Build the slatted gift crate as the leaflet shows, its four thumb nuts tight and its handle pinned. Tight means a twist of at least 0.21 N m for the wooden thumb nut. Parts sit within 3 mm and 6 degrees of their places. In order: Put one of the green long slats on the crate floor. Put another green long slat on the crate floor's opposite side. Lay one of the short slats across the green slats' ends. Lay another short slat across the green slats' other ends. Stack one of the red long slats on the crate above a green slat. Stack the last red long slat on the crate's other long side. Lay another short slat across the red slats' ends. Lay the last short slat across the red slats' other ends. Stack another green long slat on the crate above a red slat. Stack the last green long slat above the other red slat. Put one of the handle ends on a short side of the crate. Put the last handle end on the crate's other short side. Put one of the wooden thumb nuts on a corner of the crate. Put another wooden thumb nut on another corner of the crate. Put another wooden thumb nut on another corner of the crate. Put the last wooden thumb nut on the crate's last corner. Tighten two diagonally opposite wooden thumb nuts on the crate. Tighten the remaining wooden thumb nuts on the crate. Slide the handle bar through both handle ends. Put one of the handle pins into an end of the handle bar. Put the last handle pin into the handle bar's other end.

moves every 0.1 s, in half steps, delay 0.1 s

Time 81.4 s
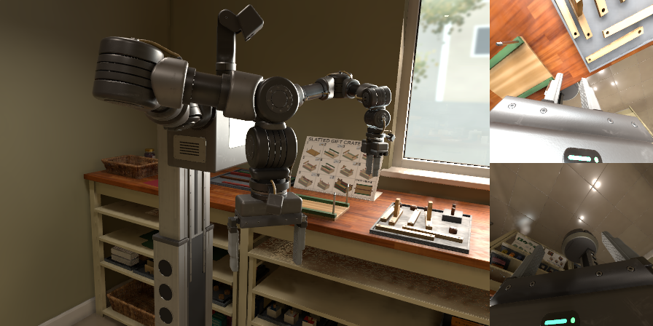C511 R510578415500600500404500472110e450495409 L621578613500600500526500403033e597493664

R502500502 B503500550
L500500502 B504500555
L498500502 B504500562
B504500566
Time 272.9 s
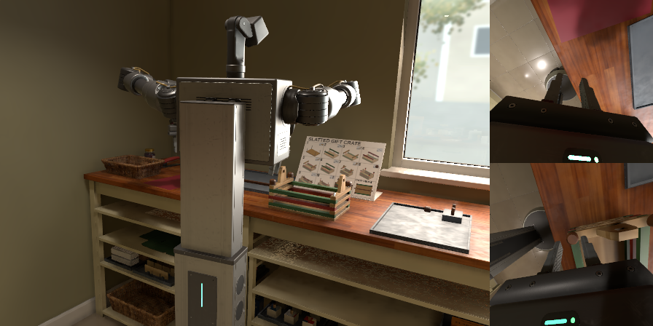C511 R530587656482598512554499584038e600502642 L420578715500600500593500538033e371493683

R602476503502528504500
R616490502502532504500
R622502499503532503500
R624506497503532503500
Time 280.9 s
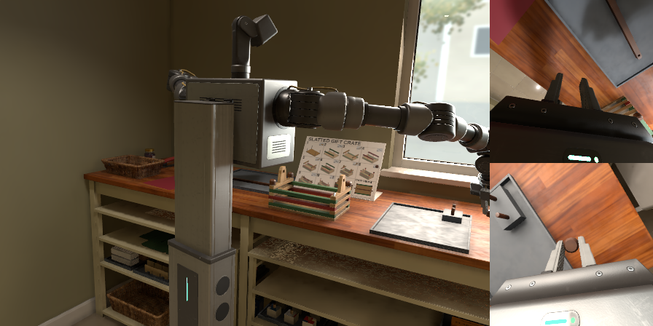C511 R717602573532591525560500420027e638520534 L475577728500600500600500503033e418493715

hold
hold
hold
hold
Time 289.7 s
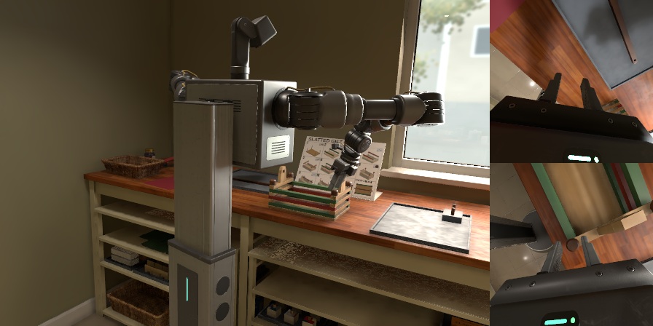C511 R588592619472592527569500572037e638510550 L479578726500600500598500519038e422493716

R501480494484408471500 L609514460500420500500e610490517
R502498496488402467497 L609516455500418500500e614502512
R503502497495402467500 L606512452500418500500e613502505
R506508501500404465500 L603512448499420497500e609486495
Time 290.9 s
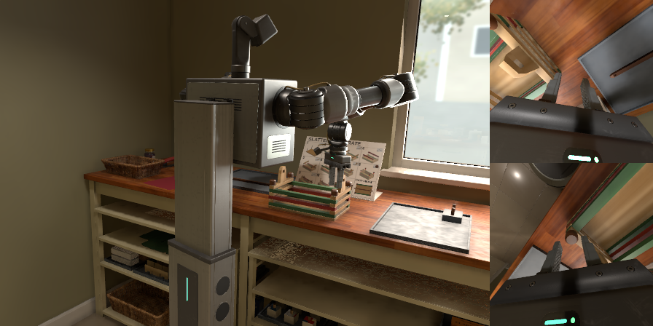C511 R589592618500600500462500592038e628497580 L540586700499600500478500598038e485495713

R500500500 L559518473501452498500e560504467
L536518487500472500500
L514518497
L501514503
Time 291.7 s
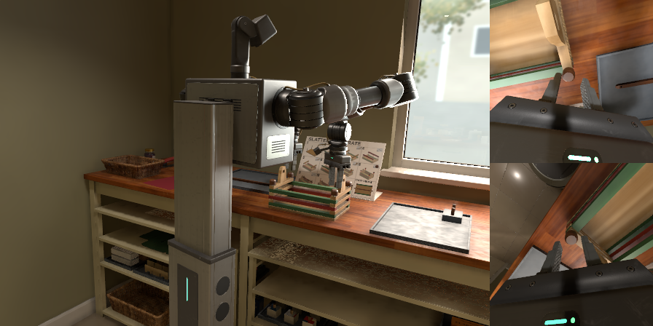C511 R589592619500600500462500593038e628497580 L553592694499600500446499584038e499498706

hold
L500500500
R500502500500490500500 L500502500501492498500
R500508500500474500500 L503508499501476498500
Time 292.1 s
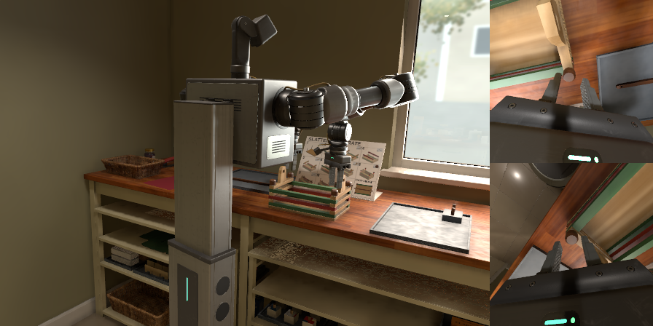C511 R589592618500600500462500593038e628497580 L553592694499600500446499584038e499498706

R500516500500462500500 L503516497498466499500
R500524500500460500500 L503526499500464500500
R502528501500470500500 L503530499500474500500
R500532500 L501532498
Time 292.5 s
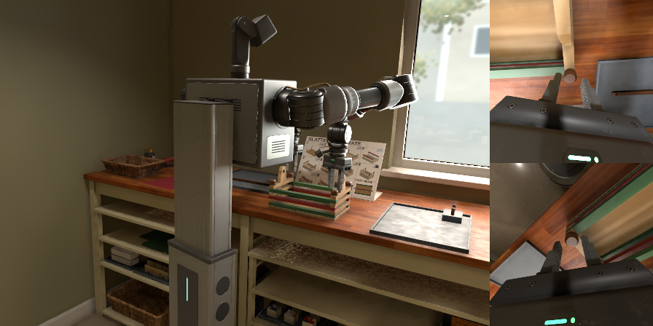C511 R589594618500600500447500585038e628499580 L553593694500600500434500575038e499501707

R500524500501496498462 L503522499500496500462
L498512499500500500500
R498502499
R499500497
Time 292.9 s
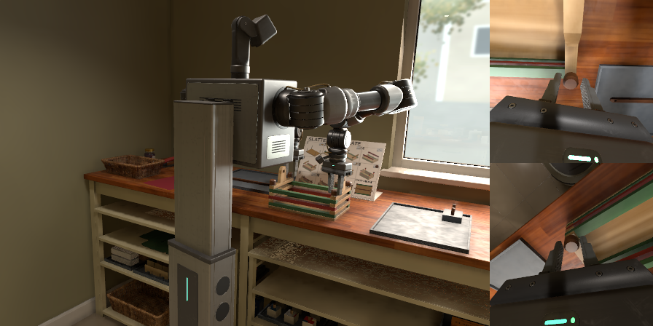C511 R589599619500600500438500579033e628502581 L554599694500600500427500569038e500505707

L497500501
hold
R499500497500526500500 L497500501500526500500
R499502497499574502500 L499500502500574500500e504480495
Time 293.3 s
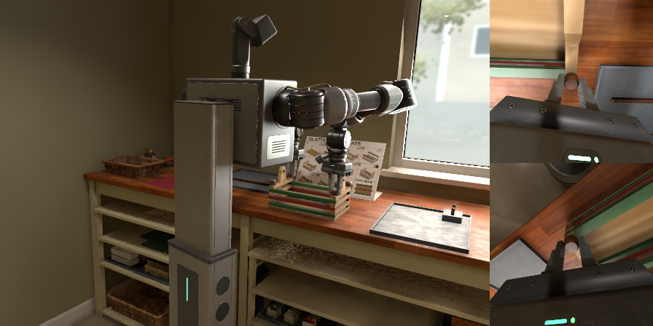C511 R589599619500600500439500579027e628502582 L554599693500600500428500570027e500505707

R499502497499612502500 L499500502500614500500
R499502497500632500500e500508500 L497500501500632500500
R498500499500632500500 L497500501500632500500e509470489
R498500499500634500500 L497500501500632500500
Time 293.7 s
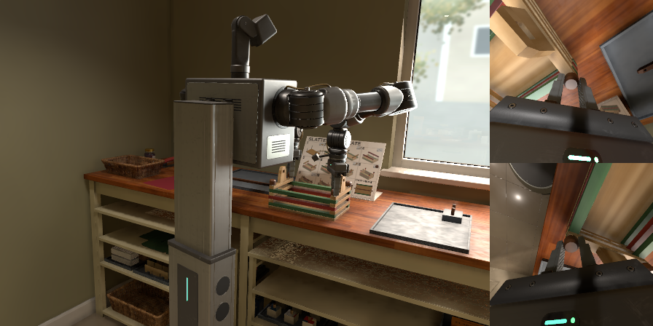C511 R589599619500600500496500600027e628504581 L554599693500600499482501598027e501501706

R498500499500634500500 L497500501500632500500
R497500501500634500500 L497500501501634498500
R497500501500634500500e501506498 L497500501501634498500e504488495
R497500501500632500500e497488503 L497500501502632501500e503498499
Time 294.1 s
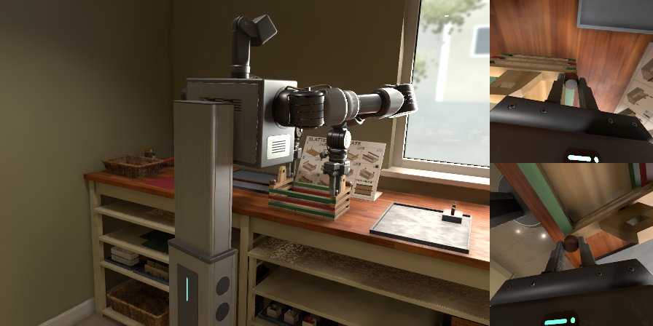C511 R589600618500600500582500557027e629506581 L554599693500600499573500568027e502496704

R499500502500632500500e496480505 L498502499502632501500e503504499
R499500502500632500500 L498502499500632500500
R499500502500632500500 L498502499500632500500e500502500
R501502503500632500500 L498502499500632500500
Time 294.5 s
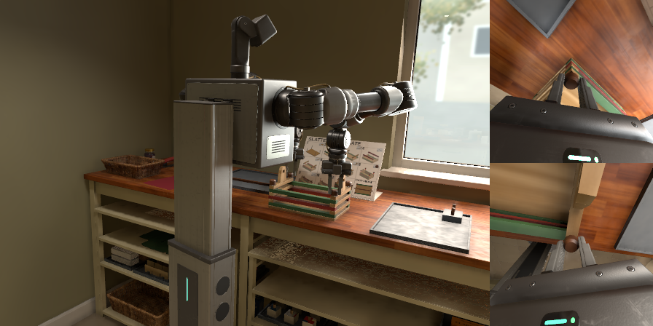C511 R589600618500600500599500484027e628504581 L554599693500600500600500498027e503495703

R501502503500632500500e501508498 L497502501500632500500e498506504
R501502503501632498500 L498502499500632500500e499504502
R502502501501634498500e500500500 L498502499500632500500e499504502
R502502501500632500500e497488503 L498504499499632502500e500502500
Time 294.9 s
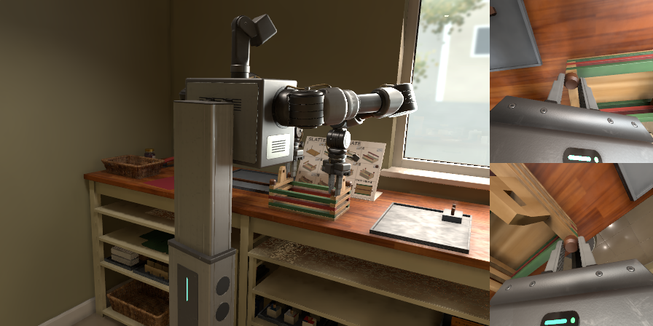C511 R589600618500600500540500409027e629505581 L554599693500600500553500415027e503496703

R503502499500634500500 L497504501499634502500e500500500
R503502499500632500500 L497502501500634500500e499504502
R503502499500634500500 L499502502500634500500e500500500
R503502497500634500500 L499502502500632500500e497502503
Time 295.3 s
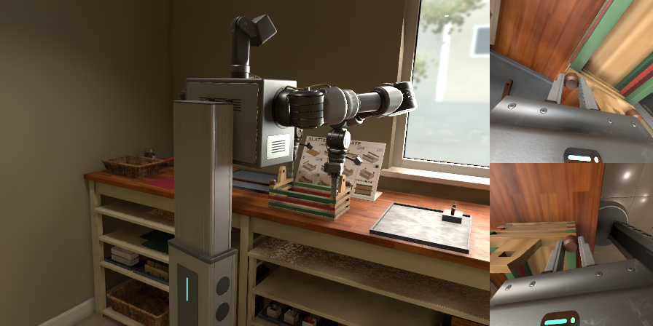C511 R589600619500600500455500411027e628504581 L554599693500600500468500405027e503495703

R503502497498634499500 L499502502500632500500e500502500
R502502496498632499500 L499502502500632500500e500500500
R502500496498634499500e499502502 L499502502502634501500
R502500496500632500500e496482505 L499502502502632501500
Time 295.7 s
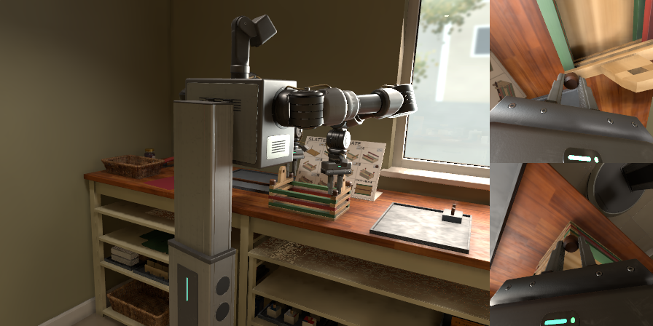C511 R589600619500600500405500469027e629506581 L554599693500600500411500455027e503495703

R502500496500606500500 L499502502502606501500
R499500497499558502500 L499502502500558500500
hold
L499502502500502500500
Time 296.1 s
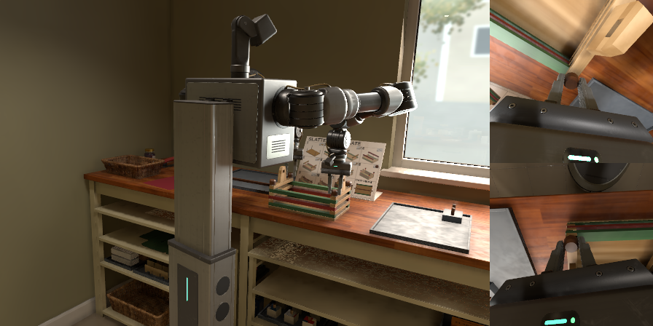C511 R589600619500600501407500537027e628504581 L554599693500600500403500524027e505492701

R499500497498500499500
hold
hold
R500502496500498500514 L499504502500498500515
R500502496500490500508 L501504503500490500508
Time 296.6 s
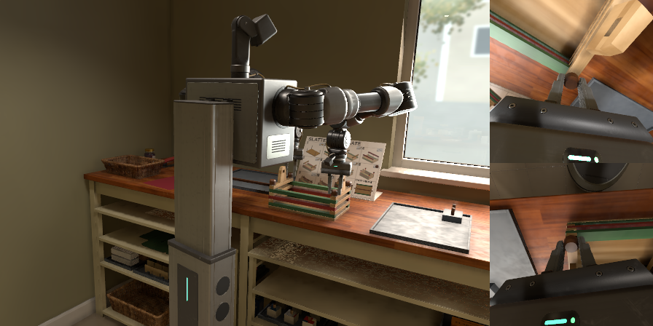C511 R589600619500600500407500538027e628504581 L554599693500600500403500524027e505492701

R500502496498450499500 L501504503500450500500
R500500500498406499500e498490504 L502502501500406500500
R500500500500378500500 L497500501500378500500
R500500500500370500500 L497500501500370500500
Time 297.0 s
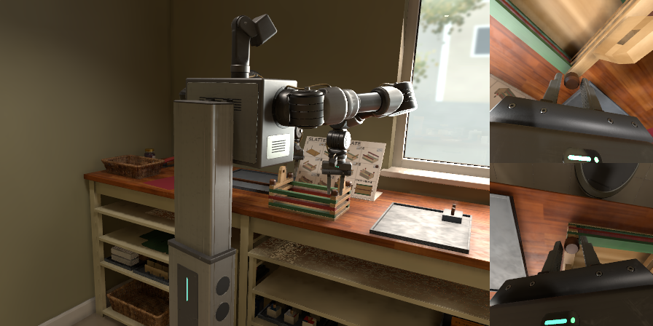C511 R589600618500600500400500509035e628504581 L554600694500600500400500494035e504494702

R500498500500370500500e497488503 L498498499502368501500
R500498500500370500500 L501500498500370500500
R500498500500370500500 L501500498500370500500
R498500499500368500500e496488505 L500500500500370500500
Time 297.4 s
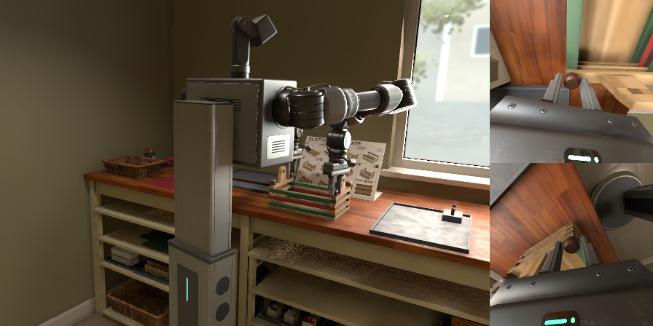C511 R589600618500600500429500430035e628502582 L554600694500600500440500420035e502500705

R499500502500370500500 L501500498500370500500
R500500500500370500500 L500500500500370500500
R500500500500368500500 L500500500500368500500e497512503
R500500500500368500500e495488507 L500500500500370500500e501502498
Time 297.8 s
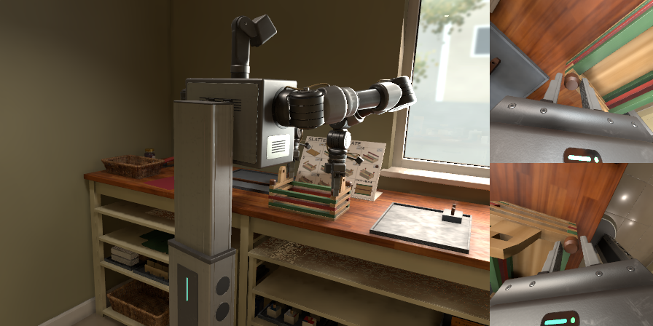C511 R589600619500600500508500400035e627500582 L554600694500600500522500403035e500506707

R498500499500370500500 L499498497500370500500e500494500
R498500499500370500500 L498500499500370500500e500502500
R498500499500370500500 L500500500500370500500e500498500
R500500500500370500500 L500500500499370502500e503504497
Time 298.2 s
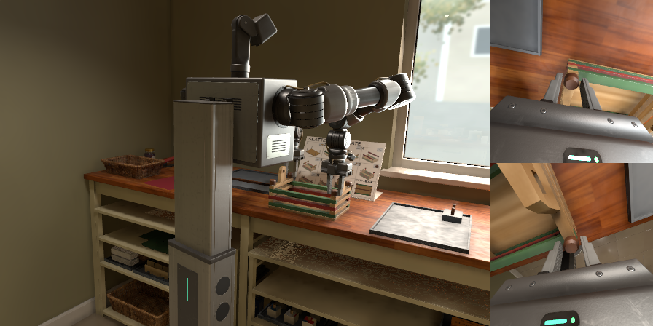C511 R589600619500600500582500442035e626498584 L554600693500600500589500455035e500506707

R500498500502370501500 L502498501500368500500e503496497
R500500500502370501500 L500500500500370500500
R501498498500370500500 L500498500500370500500e497502503
R500500500500376500465 L498500499500376500465e500502500
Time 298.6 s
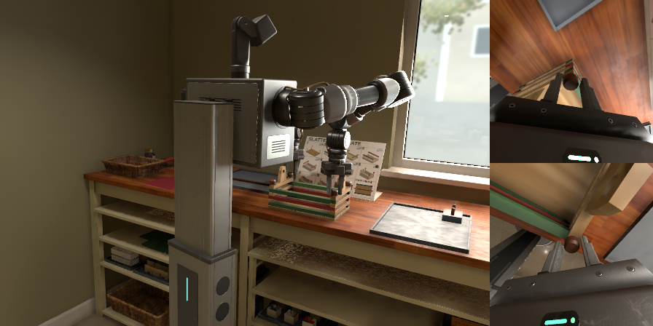C511 R589600619500600500599500514035e626496584 L554600694500600500596500529035e500506707

R499500502500418500500 L500498500500418500500
R500500500500464500500
R500500500
R500500500500508500500 L500500500500508500500
